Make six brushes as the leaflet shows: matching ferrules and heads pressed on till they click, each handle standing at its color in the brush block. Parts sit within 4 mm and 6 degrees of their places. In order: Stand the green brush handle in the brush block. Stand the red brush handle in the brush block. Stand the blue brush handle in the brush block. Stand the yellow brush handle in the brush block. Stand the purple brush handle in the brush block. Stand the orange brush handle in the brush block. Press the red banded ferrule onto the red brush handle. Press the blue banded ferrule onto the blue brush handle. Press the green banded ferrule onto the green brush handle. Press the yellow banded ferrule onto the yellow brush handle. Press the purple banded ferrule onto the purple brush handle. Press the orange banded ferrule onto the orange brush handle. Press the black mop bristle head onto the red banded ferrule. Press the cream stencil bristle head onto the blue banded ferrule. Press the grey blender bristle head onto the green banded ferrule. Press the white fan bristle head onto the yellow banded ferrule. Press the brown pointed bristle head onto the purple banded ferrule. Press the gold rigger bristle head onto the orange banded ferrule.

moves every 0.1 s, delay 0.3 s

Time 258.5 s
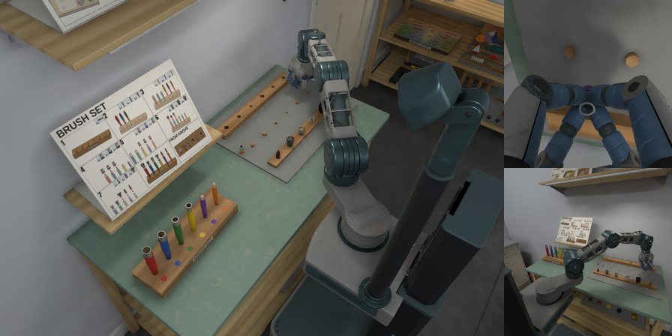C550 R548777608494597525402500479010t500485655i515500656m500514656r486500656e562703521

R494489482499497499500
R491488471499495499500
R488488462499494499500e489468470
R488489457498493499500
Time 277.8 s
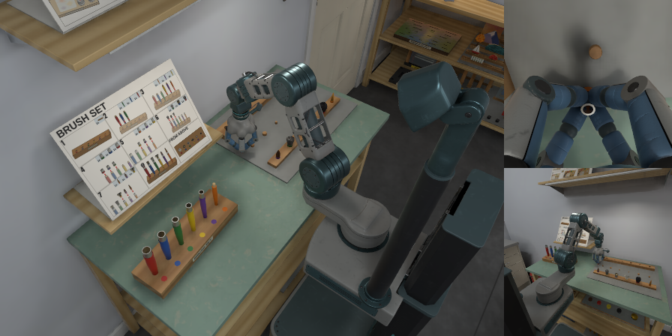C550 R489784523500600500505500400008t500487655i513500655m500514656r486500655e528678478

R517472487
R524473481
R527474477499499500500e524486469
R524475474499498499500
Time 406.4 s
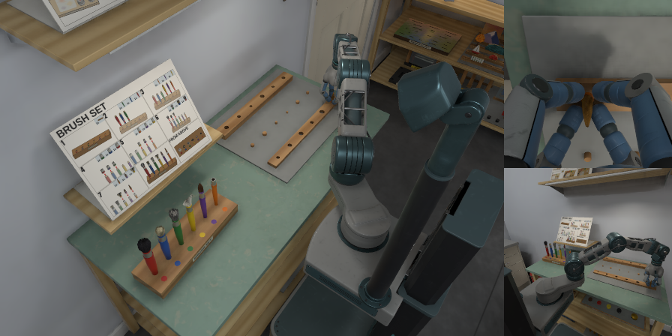C550 R584785592500600500401500485014t500483657i519500657m500516658r481500657e579702522

Rt500499500i496500500m500500499r499500500
Rt500499500i496500501
Ri496500500
Rt500501500i500500499r501500500
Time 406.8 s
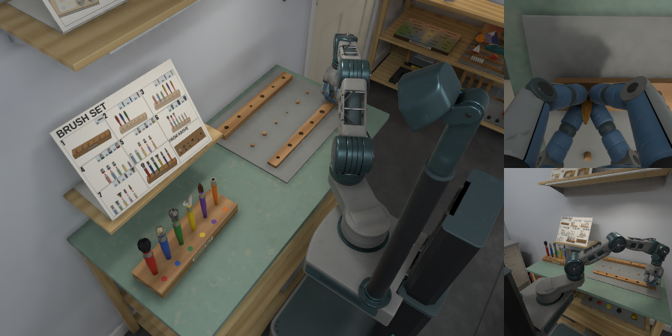C550 R584784592500600500401500485011t500486658i514500657m500516658r484500658e579702522

Rt500508496i490500494m500489494r513500494
Rt500514492i481500488m500479488r522500488
Rt500517490i476500484m500475484r527500484
hold
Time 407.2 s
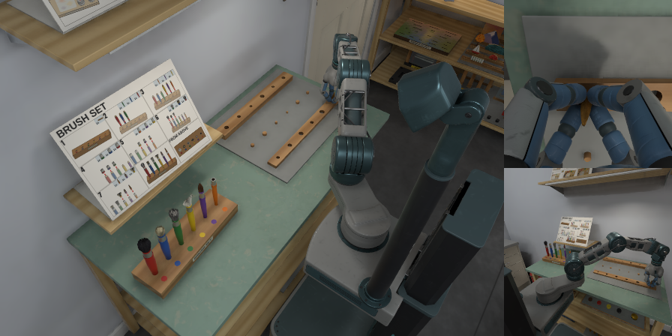C550 R584785592500600500401500485010t500486657i512500657m500514657r483500658e579702522

Ri477500485m500476485r526500484
hold
hold
R501496500
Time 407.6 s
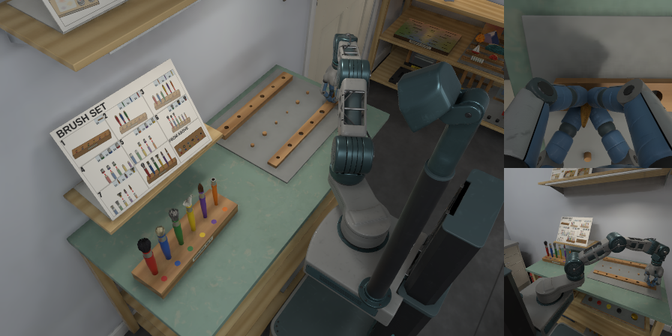C550 R584785592500600500401500485006t500487656i511500656m500513656r484500657e579702522

R501492500
R500483500
R500475499
R498468497
R495465494
R489469487
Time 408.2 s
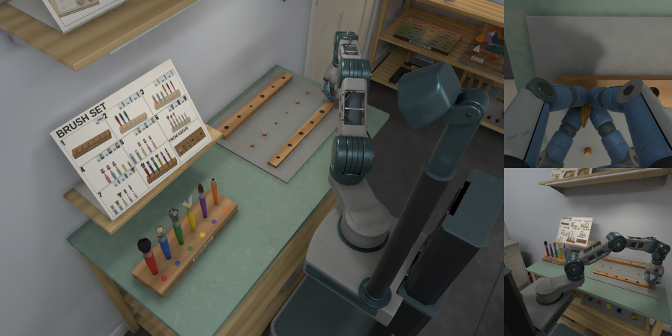C550 R585779593500600500401500485006t500487656i511500656m500513656r484500657e580700521

R484476478t500517490i474500483m500473482r530500481
R479482471t500518489i473500481m500471480r531500479
R476486466t500520487i470500478m500468477r534500476
R474488464t500521487i469500477m500468476r535500475e478475468
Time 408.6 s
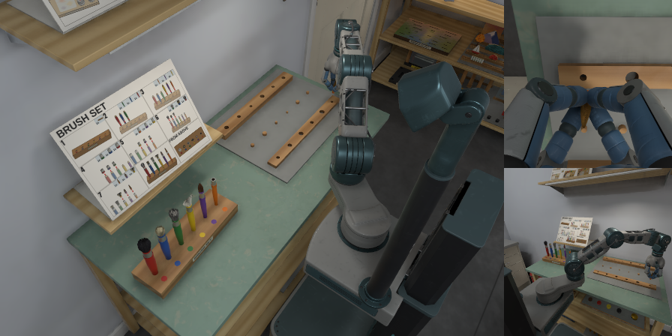C550 R582766588500600501401500485006t500487656i510500656m500513656r484500657e577691515

R473488464
R473488463
R475488463
R475488464499499500500
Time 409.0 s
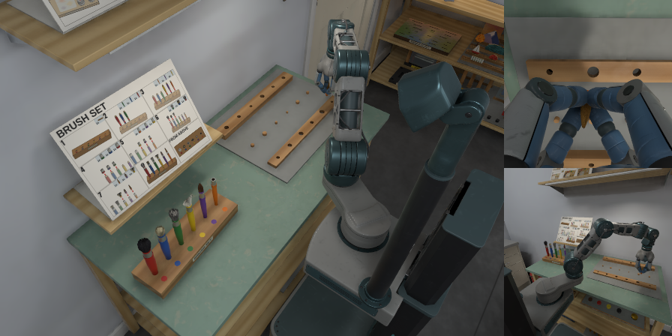C550 R571760574500600501401500485006t500488656i510500656m500512656r484500657e568680501

R474489465
R474489466
R474488466
R474489465
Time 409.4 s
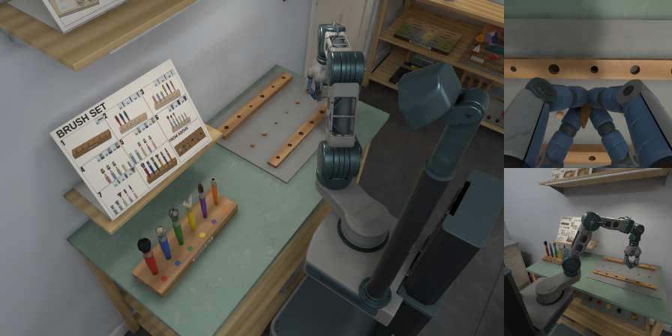C550 R560755558500600501401500485005t500488656i510500656m500512656r484500657e562672486

R474489465
R474490465
R474490465499499500500
R474490464
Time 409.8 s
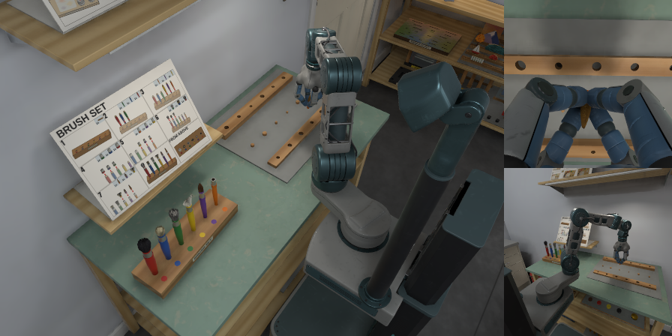C550 R549750543500600501401500485005t500488656i510500656m500512656r484500657e557668471

R474490463
R474489463e492498467
R473489464t500520488i470500478r536500474
R472491466
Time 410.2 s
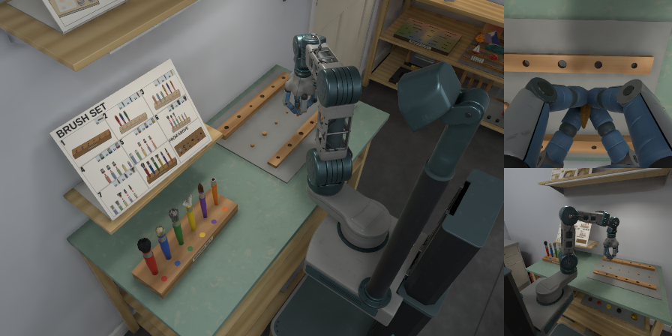C550 R538746528500600501401500484005t500488656i510500656m500512656r484500657e554666457

R472493467500499500500
R472494468
R471495468500499499500
R470495468
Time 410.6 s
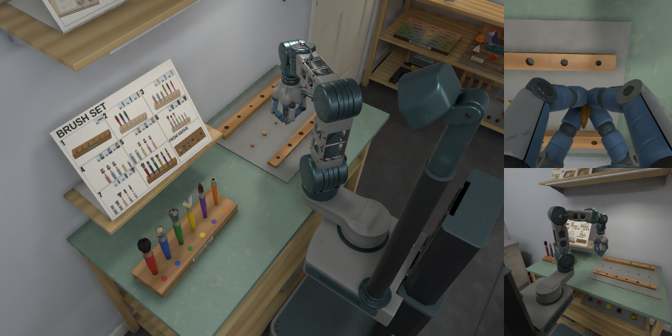C550 R527742513500600501401500484005t500488656i510500656m500512656r484500657e552666444

R469496467500500499500
R469496467501500500500
R468496467501500500500
R469497467
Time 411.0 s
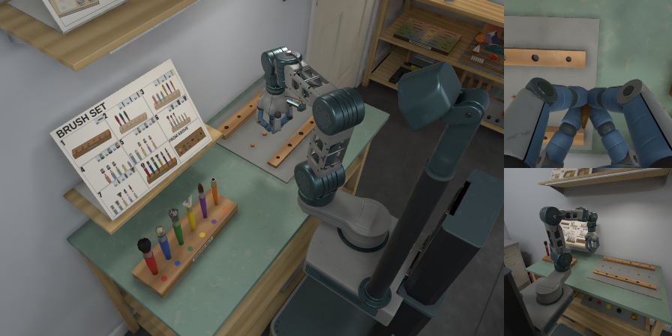C550 R514740499501600501402501483005t500488656i510500656m500512656r484500657e551666436

R469498467500499499500
R468497468
R467496468501499500500
R468496469e487500491
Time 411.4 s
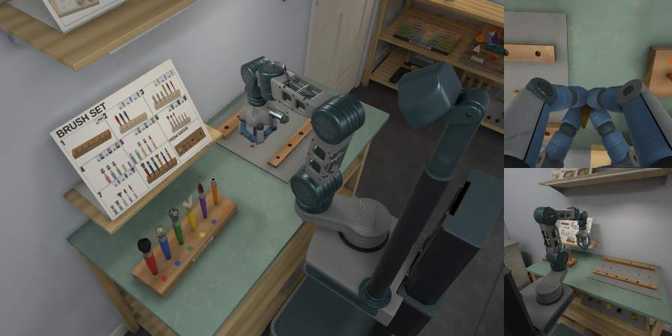C550 R501738484502600503401502483005t500488656i510500656m500512656r484500657e549666430

R469496469501500500500
R469497470
R468499472
R471501474t500519488r536500473
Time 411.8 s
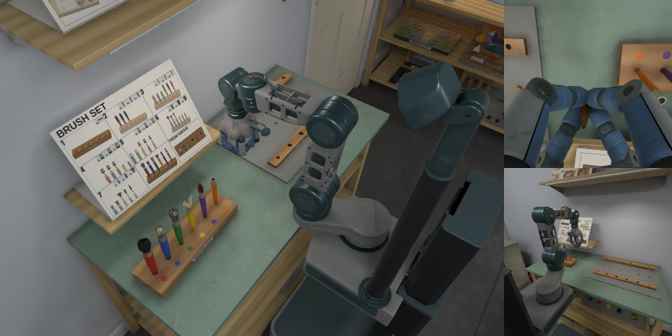C550 R487737470503600504402503482005t500488656i510500656m500512656r484500657e544666427

R474504477
R482510486
R489514494
R494513499
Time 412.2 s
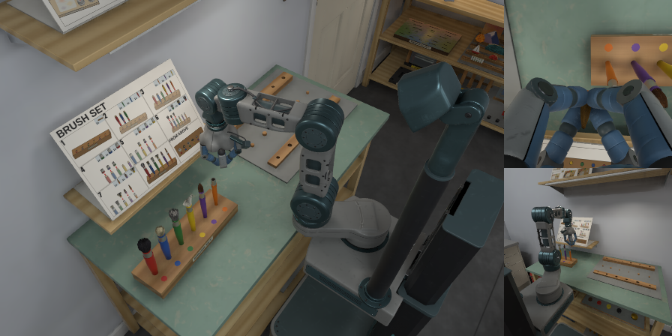C550 R474737458503600505402504482005t500488656i510500656m500512656r484500657e537667426

R497508500
R499504500
hold
hold
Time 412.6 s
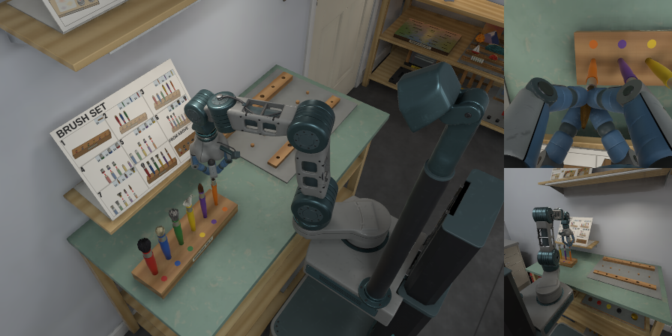C550 R470742456503600505402504482005t500488656i510500656m500512656r484500657e534667426

hold
hold
hold
Rm499468476r537501472
hold
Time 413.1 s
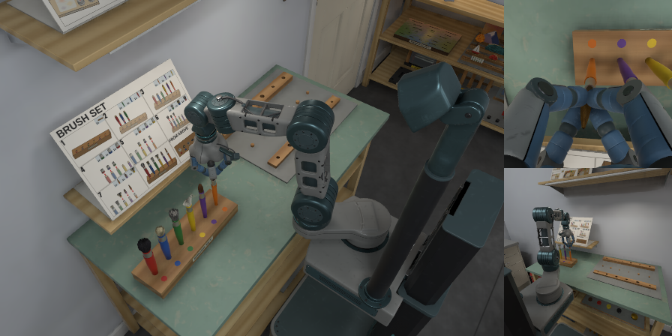C550 R470743456502600505402503482005t500488656i510500656m500512656r484500657e534667426

hold
R500501499
R499503499i471501479m499468476r537501472
R499503499
R499503499
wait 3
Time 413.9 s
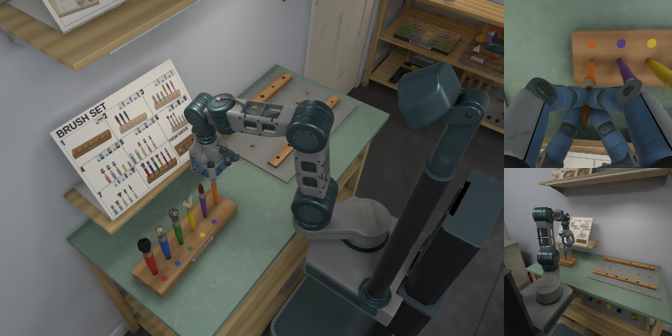C550 R469744455502600505402503482005t500488656i510500656m500512656r484500657e534667426

R501500500
R501501500
hold
R500501501
R500501501
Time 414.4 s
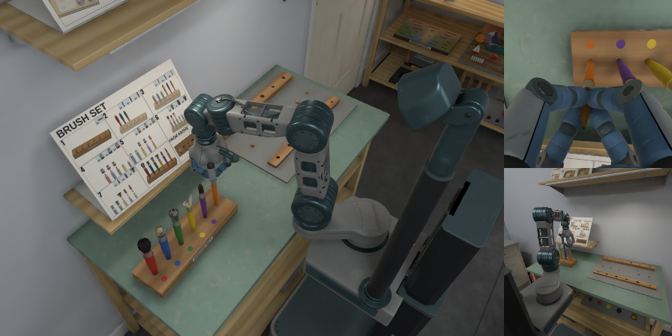C550 R469744455502600505402503482005t500488656i510500656m500512656r484500657e534667426

R500501501
R500502500
R499503500
R499503500
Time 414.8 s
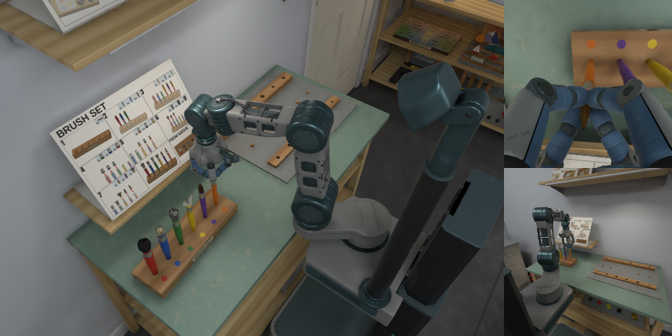C550 R469745455502600505402503482005t500488656i510500656m500512656r484500657e534667426

R500503500
Rt500518489i471501479m499468476r537501471
Ri471501479m499468476r537501471
Ri471501479m499468476r537501471
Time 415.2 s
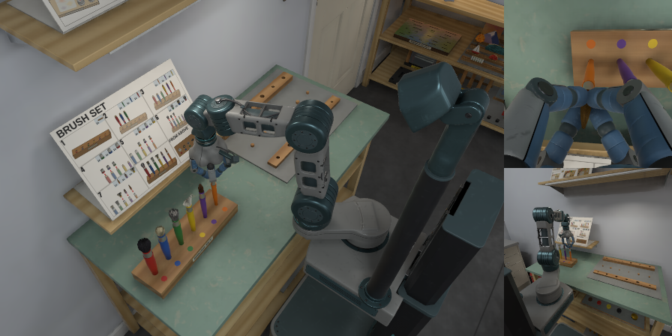C550 R469745455502600505402503482005t500488656i510500656m500512656r484500657e533667426

Ri471501479m499468476r537501471
R500502500i471501479m499468476r537501471
R500503500i471501479m499468476r537501471
R500505500i471501479m499468476r537501471
R500506501i471501479m499468476r537501471
R500507501i471501479m499468476r537501471
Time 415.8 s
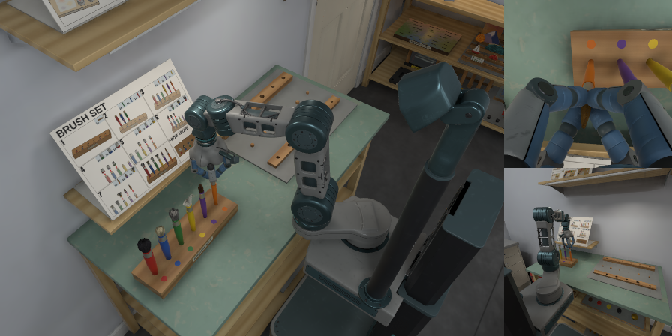C550 R469746455502600505402503482005t500488656i510500656m500512656r485500657e533667426

R500508501i471501479m499468476r537501471
R500508500i471501479m499468476r537501471
R500507500i471501479m499468476r537501471
R500508500i471501479m499468476r537501470
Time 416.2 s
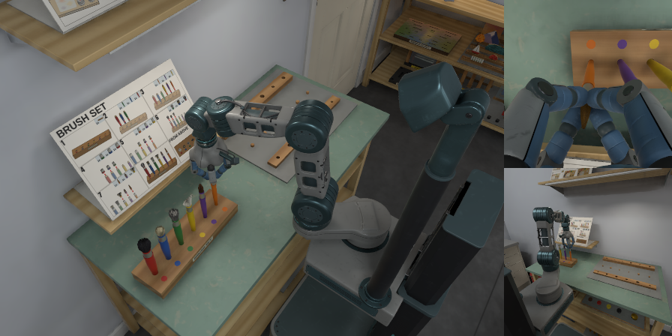C550 R469747455502600505402503482005t500488656i510500656m500512656r485500657e533667426

R500509500i471501479m499468476r537501470
R500510500t500521487i470500477m500468477r534500476
hold
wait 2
R501507501
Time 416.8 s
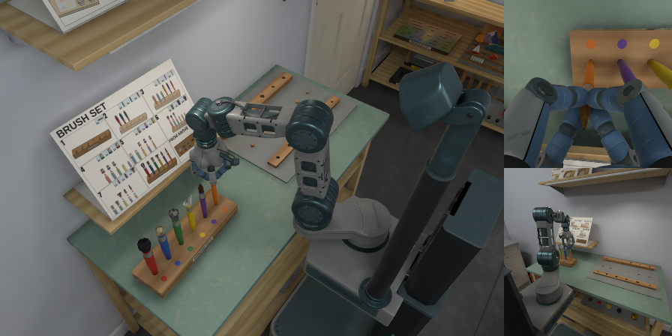C550 R469747455502600505402502482005t500488656i509500655m500512656r484500657e533667426

R501504500
R500502500
R500499500
R500497500
R500496500
hold
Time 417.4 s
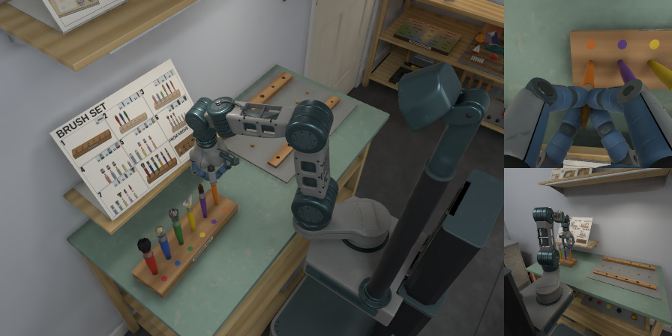C550 R469747455502600505402503482005t500488656i509500655m500512656r484500657e533667426

hold
hold
R500501501
R500502501
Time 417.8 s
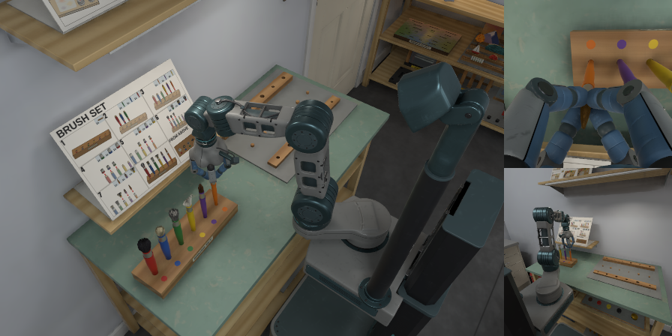C550 R469746455502600505402503482005t500488656i509500655m500512656r484500657e533667426

R500503500
R500504500
hold
hold
Rt500516490i477500484m500475483r527500483
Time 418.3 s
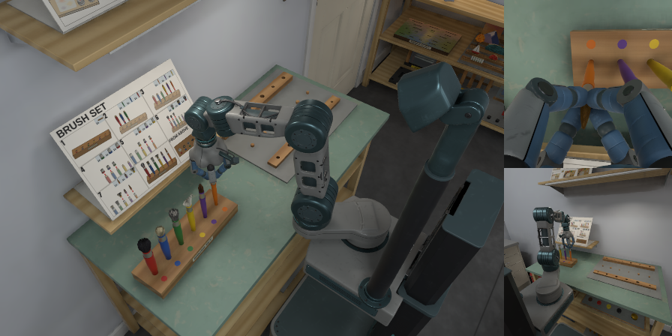C550 R469747455502600505402503482005t500488656i509500655m500512656r484500657e533667426

Rt500505497i492500495m500491495r510500495
Rt500499500i501500500m500501500r499500500
Rt500497500i503500500m500503500r497500500
Rt500495500i505500500m500505500r495500500
Rt500482501i521500501m500518501r483500500
Rt500479501i524500501m500521500r479500499
Rt500485501i518500501m500516501r487500500
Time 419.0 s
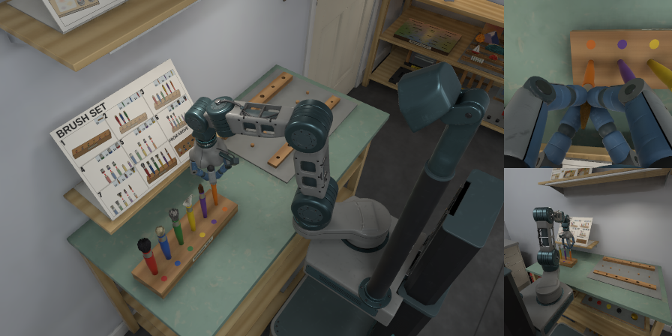C550 R469747455502600505402503482012t500485656i513500656m500516656r481500657e533667426

Ri508500501m500507500r496500500
hold
hold
hold
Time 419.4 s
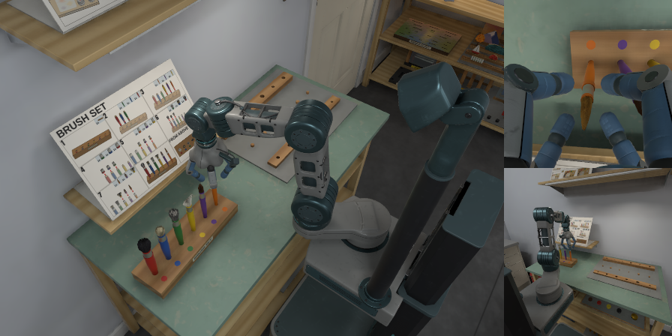C550 R469747455502600505402503482050t500466657i534500657m500534657r465500657e533667426

hold
R500498500
R500496500
R500492500
R500488500
R500484500
R500481500
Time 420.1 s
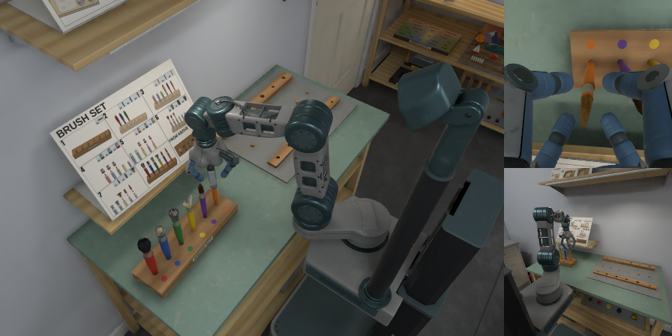C550 R469746455502600505402503482050t500466657i534500658m500534657r465500657e533667426

R500481500
R500483500
R501486500
R501489500
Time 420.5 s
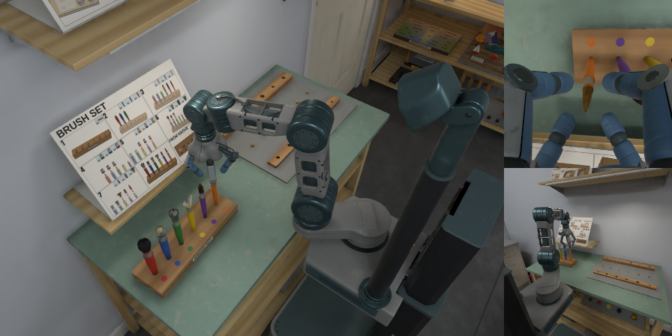C550 R469739455502600505402503482050t500466657i534500658m500534657r465500657e534667426

R501492500
R500495500
hold
hold
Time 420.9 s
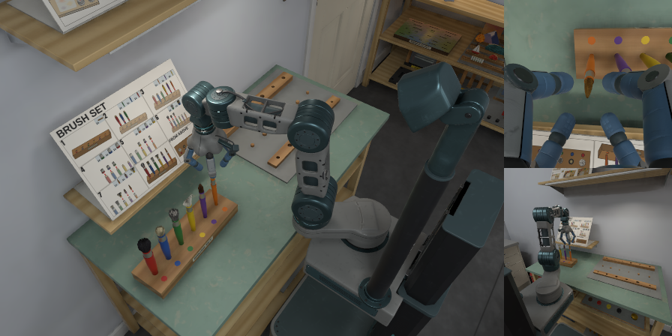C550 R469733455502600505402503482050t500466657i534500658m500534657r465500657e534667426

hold
R503500501t500488500i513500500m500513500r488500500
R507498503t500476500i524500500m500525500r476500500
R514496507499500500500t500477500i524500500m500524500r476500500
R521494510r484500500
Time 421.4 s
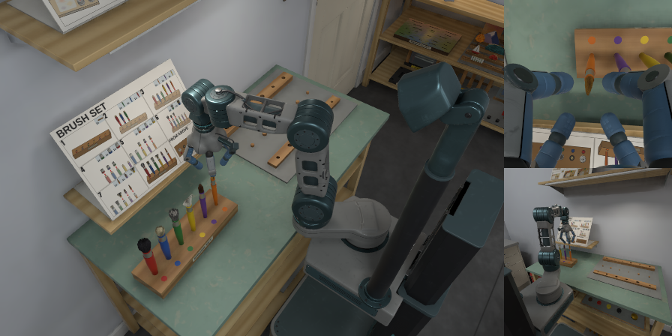C550 R469732455502600505402503482050t500465657i535500658m500535657r465500657e534667426

R529492513
R534490514499500501500e524499495
R537490516
R538491517499500500500
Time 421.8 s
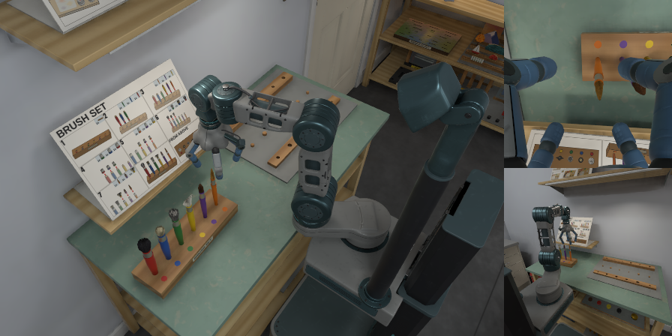C550 R476730458502600504402503482098t500441657i558500658m500559657r442500658e541666426

R537492517499500500500
R537493517499500500500e510501494
R535494515499500500500e498500490
R531496513e485498486
